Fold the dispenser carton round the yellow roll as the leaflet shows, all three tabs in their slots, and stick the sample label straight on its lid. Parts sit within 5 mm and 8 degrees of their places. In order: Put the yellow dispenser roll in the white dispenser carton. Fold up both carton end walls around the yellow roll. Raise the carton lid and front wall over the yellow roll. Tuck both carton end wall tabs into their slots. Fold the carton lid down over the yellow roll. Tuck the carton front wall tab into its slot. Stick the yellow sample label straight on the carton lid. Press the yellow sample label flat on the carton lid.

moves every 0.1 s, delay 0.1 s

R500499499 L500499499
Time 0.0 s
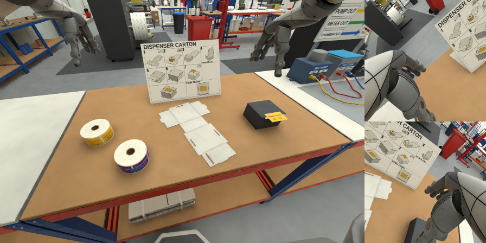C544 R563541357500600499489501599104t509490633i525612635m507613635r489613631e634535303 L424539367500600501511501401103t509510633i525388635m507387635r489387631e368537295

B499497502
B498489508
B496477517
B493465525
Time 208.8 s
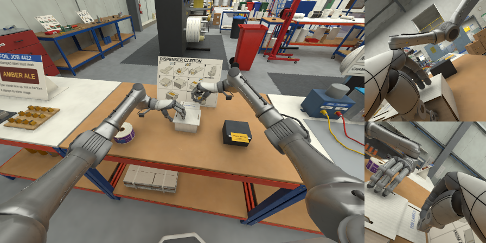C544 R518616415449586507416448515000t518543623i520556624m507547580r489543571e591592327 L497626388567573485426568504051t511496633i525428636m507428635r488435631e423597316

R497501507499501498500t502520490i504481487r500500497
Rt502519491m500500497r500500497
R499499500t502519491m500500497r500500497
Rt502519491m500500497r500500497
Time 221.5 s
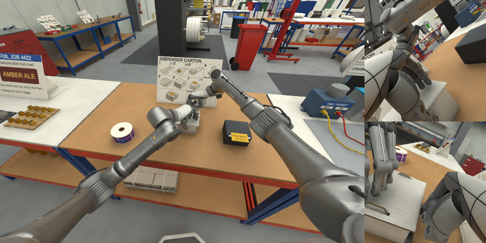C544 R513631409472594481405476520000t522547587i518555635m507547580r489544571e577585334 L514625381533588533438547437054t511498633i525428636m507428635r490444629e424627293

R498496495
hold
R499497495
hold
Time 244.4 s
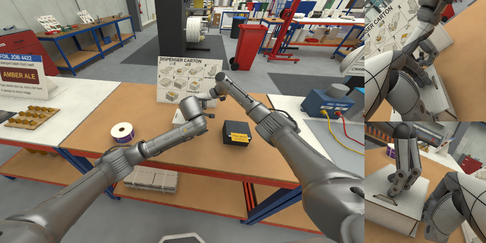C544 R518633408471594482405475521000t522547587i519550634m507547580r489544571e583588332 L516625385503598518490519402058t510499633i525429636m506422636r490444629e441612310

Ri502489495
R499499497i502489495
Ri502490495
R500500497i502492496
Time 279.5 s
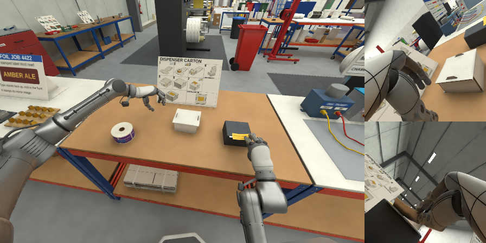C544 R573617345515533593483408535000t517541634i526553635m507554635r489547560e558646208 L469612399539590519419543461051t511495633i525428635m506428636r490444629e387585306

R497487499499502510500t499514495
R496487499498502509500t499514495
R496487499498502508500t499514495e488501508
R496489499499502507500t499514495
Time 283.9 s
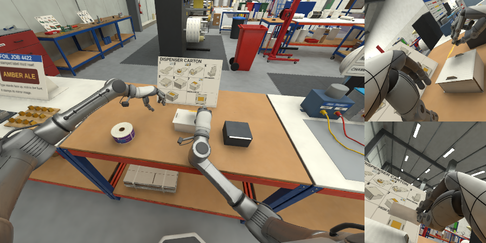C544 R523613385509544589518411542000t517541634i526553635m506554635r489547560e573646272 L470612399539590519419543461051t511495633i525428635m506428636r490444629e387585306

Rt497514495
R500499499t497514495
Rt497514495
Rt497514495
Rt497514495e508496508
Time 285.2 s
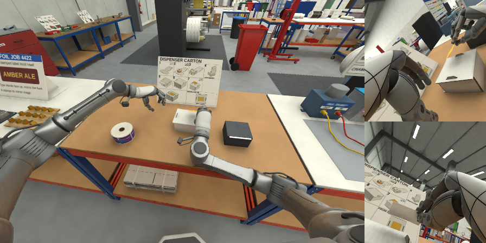C544 R523613385509543590518411541000t517541634i526553635m506554635r489547560e594628296 L470612399539590519419543461051t511495633i525428635m506428636r490444629e386585305

R500499499t497514495
R500499499t497514495
Rt497514495
Rt497514495
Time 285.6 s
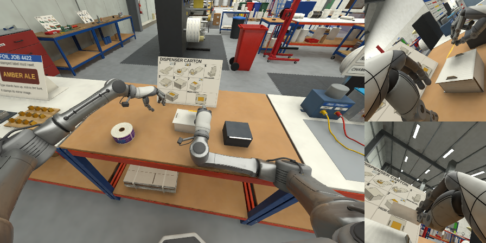C544 R523613385509544590518411541000t517541634i526553635m506554635r489547560e598619304 L470613399539590519419543461051t511495633i525428635m506428636r490444629e386585305

Rt496514495
R499500500499500500500t496514495
R497500501498500501500t496514495e497498505
R494500502496500501500t496514495
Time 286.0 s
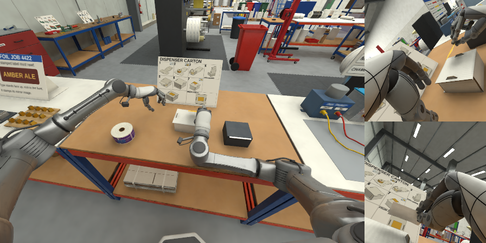C544 R523613385509545589519411543000t517541634i526553635m506554635r489547560e597619304 L470613399539590519419543461051t511495633i525428635m506428636r490444629e386585305

R491501503495500501500t496514495
R490502504494499501500t496514495
R489502504493499502500t496514495
R489502504493500502500t496514495
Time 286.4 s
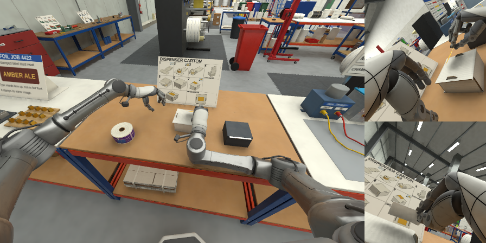C544 R519614387508552585520415550000t517541634i526553635m506554635r489547560e594619306 L470612399539590519419543461051t511495633i525428635m506428636r490444629e387585305

R489502504494500501500t496514495
R491501503495499501500t496514495
R493500502496499501500t496514495
R496500501497500501500t496514495
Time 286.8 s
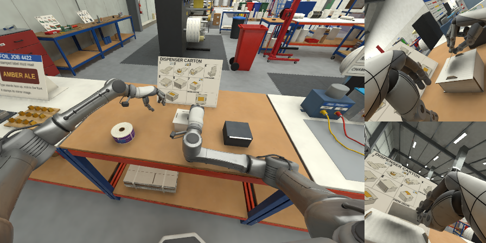C544 R515616389506559580521421557000t517541634i526553635m506554635r489547560e590620308 L470612399539590519419543461051t511495633i525428635m506428636r490444629e387585305

Rt496514495
Rt496514495
Rt496514495
Rt496514495
Rt496514495
Rt496514495
R501499499t496514495
Rt496514495
Rt496514495
Rt496514495
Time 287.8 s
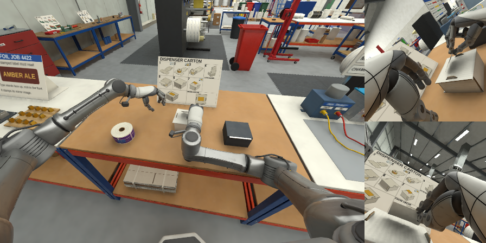C544 R514616389506561579522422558000t517541634i526553635m506554635r489547560e588620308 L470612399539590519419543461054t511498633i525428635m506428636r490444629e387585305

Rt496514495
Rt496514495 Lt499506500
Rt496514495 Lt499505501
Rt496514495 Lt498511500
Rt496514495 Lt498515497
Rt496514495 Lt498517495
Rt496514495 Lt498517494
Rt496514495 Lt498516493
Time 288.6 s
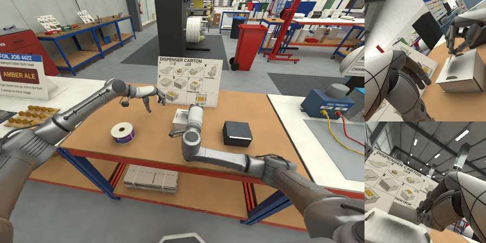C544 R514616389506561579522422558000t517541634i526553635m506554635r489547560e588620308 L470612399539590519419543461071t508516630i525428635m506428636r490444629e387585305

Rt496514495 Lt499512494
Rt496514495 Lt499509495
Rt496514495
Rt496514495
Rt496514495
Rt496514495
Rt496514495
R501500499t496514495
R501502500t496514495
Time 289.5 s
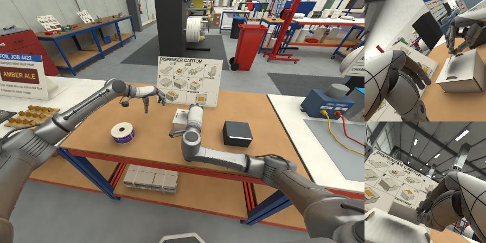C544 R514616389506561579522422558000t517541634i526553635m506554635r489547560e588620308 L470612399539590519419543461086t506531623i525428635m506428636r490444629e387585305

R500503500t496514495
R500502499500499500500t496514495
R500502498t496514495
R500503498t495514495
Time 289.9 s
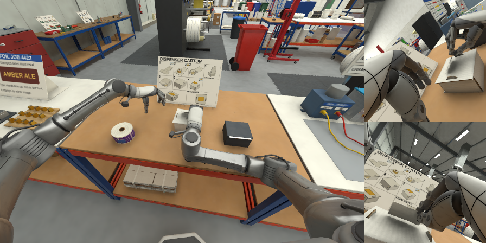C544 R514617389505561579521422559000t517541634i526553635m506554635r489547560e589620308 L470612399539590519419543461086t506531623i525428635m506428636r490444629e387585305

Rt495514495
Rt495514495
Rt495514495
Rt495514495
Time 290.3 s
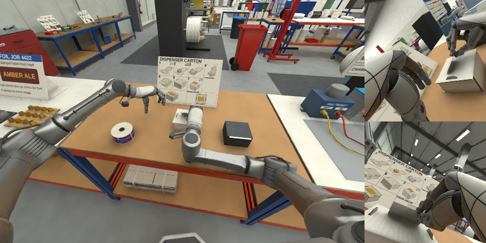C544 R514618389505561579521422559000t517541634i526553635m506554635r489547560e589621307 L470612399539590519419543461086t506531623i525428635m506428636r490444629e387585305

Rt495514495
R501500499t495514495
R501501498t495514495e501498502
R500502497t495514495
R500502498t495514495
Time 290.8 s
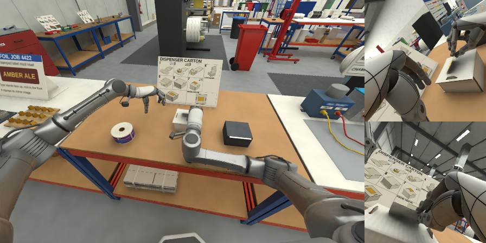C544 R514619389505561579521422559000t517541634i526553635m506554635r489547560e589620308 L470612399539590519419543461086t506531623i525428635m506428636r490444629e387585305

R500502498t495514495
R500502498t495514495
Rt495514495
Rt495514495
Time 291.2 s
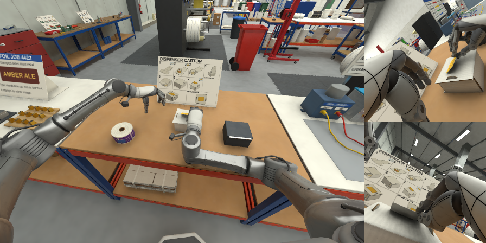C544 R514620388505561579521422559000t517541634i526553635m506554635r489547560e589621307 L470612399539590519419543461086t506531623i525428635m506428636r490444629e386585305

Rt495514495
Rt495514495
Rt495514495
R500499497t495514495
R500500496t495514495
R499501496t495514495
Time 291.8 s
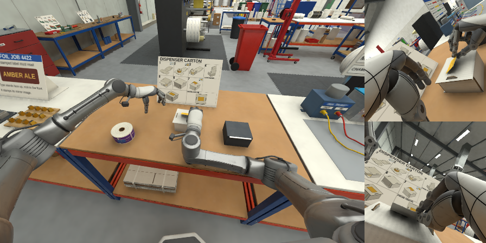C544 R513620388505561579521422559000t517541634i526553635m506554635r489547560e589621307 L470612399539590519419543461086t506531623i525428635m506428636r490444629e386585305

R499501497t495514495
R500501497t495514495
R501502498t495514495
R501501498t495514495
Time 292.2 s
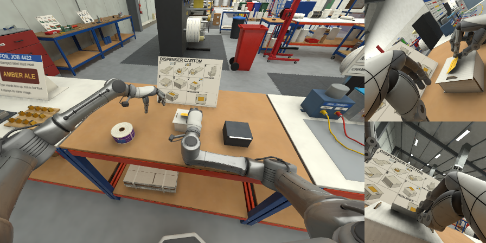C544 R513621387505561579521422559000t517541634i526553635m506554635r489547560e589622306 L470612399539590519419543461086t506531623i525428635m506428636r490444629e387585305

Rt495514495
Rt495514495
R500499499t495514495
Rt495514495 L501499499
Rt495514495 L504499501500502502500
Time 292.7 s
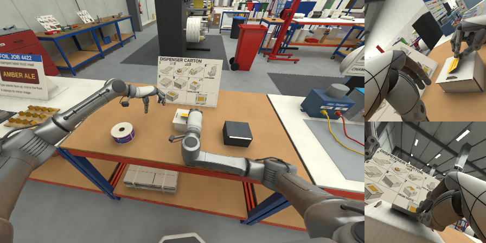C544 R513621387505561579521422559000t517541634i526553635m506554635r489547560e589622306 L470612399539590519419543461086t506531623i525428635m506428636r490444629e387585305

Rt495514495 L507499503499505503500
Rt495514495 L512499505499508505500
Rt495514495 L515499506499511506500
Rt495514495 L517499507499512507500
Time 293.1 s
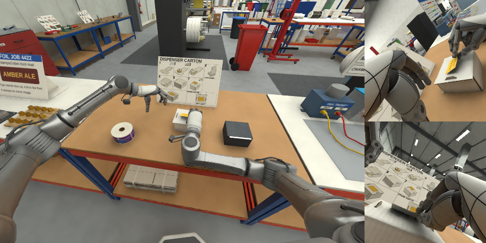C544 R513621387505561579521422559000t517541634i526553635m506554635r489547560e589622306 L472613400536592515415539466086t506531623i525428635m506428636r490444629e391583309

Rt495514495 L517500506499511507500
Rt495514495 L517501505499511507500
Rt495514495 L517501504499512508500
Rt495514495 L518502502499512508500
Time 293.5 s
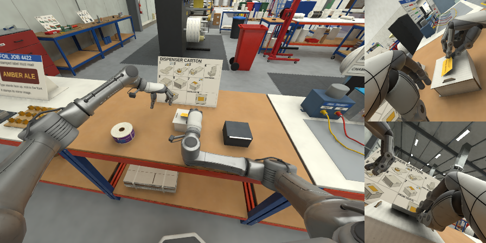C544 R513621387505561579521422559000t517541634i526553635m506554635r489547560e588622306 L479613403529595508407530481086t506531623i525428635m506428636r490444629e404578318

Rt495514495 L519502501499511507500
Rt495514495 L518502500499511507500
Rt495514495 L518501498499511508500
Rt495514495 L519502497499510507500
